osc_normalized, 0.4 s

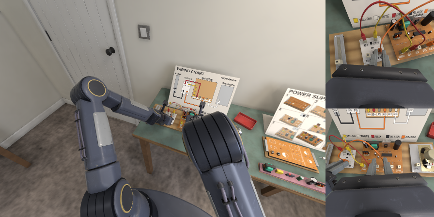R 581 28 125, 70 7 -71, 10 -99 1, 20. L 593 188 58, 67 -23 -71, -32 -95 0, 11. Base. Camera 49 30 735, 65 25 -72, 36 -93 0

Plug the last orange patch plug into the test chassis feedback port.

[-0.002, 0.001, 0.001, 0.000, 0.000, 0.000, 0.64, -0.003, 0.005, 0.001, 0.005, 0.007, 0.007, 0.53, 0.000, 0.000, 0.000]
